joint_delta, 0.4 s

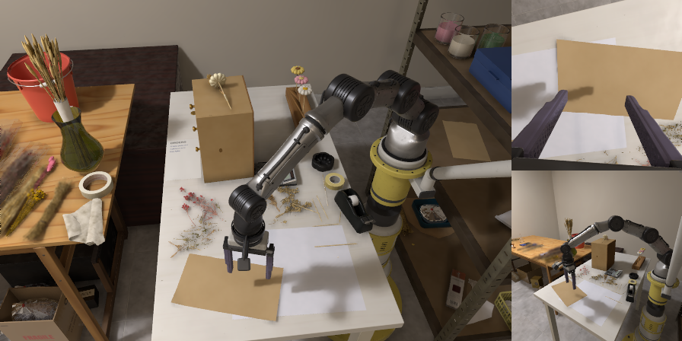R joints -33 48 15 59 0 59 140, 481 314 87, 0 -1 -100, 96 -29 0, 80. Camera 522 812 896, -8 -71 -70, -99 11 0

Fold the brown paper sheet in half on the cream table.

R515537491466501506484501
